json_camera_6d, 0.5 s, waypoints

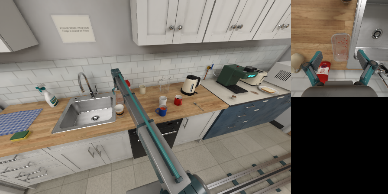R -271 -40 1015, 0 79 62, -95 19 -25, 96. Camera 748, 0 -79 -61
{"arm": {"position": [-0.271, -0.040, 1.015], "rotation": [0.318, 0.588, -0.744, -0.948, 0.194, -0.252], "gripper": 0.096}}

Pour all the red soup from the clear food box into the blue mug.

{"arm": {"position": [-0.270, -0.040, 1.013], "rotation": [0.318, 0.586, -0.745, -0.948, 0.194, -0.252], "gripper": 0.096}}
